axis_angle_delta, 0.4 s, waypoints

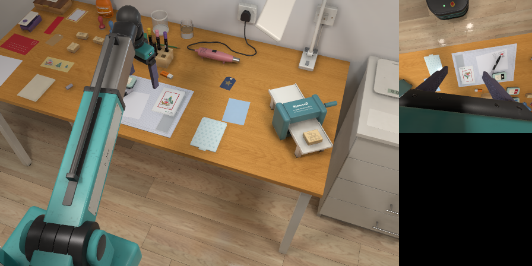R 718 130 1024, 5 -2 -100, 29 96 -1, 108. Camera -168 -435 2036, 56 22 -80, 35 -94 -2

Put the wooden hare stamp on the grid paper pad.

position: -1.1 -12.2 -2.3; rotation: -0.12 -0.13 -0.98 8.8; gripper: 10.2
